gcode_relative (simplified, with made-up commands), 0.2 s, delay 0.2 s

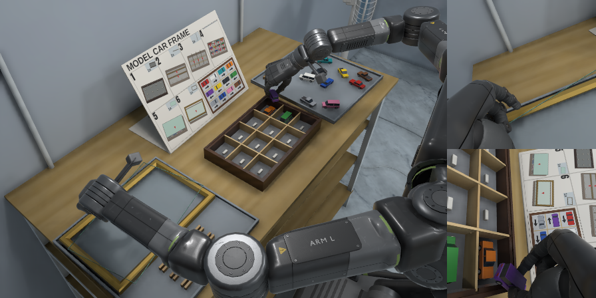R 545 -279 77, 24 -24 -94, 69 73 -1, 5, tips 15 34 124, 15 62 125, 7 45 63, -10 41 57, -22 41 52. L 670 352 96, -2 -31 -95, -100 5 0, 55, tips 15 1 124, 15 -94 125, 6 -44 74, -10 -40 66, -22 -39 60. Base. Camera 129 701 868, 38 -60 -71, -85 -52 -1

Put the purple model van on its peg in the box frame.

T1 G91 G1 X0.4 Y36.7 Z0.1 A-0.1 B0.0 C16.5 S0.0
T2 G91 G1 X0.0 Y0.0 Z0.0 A0.0 B0.0 C0.0 S54.8
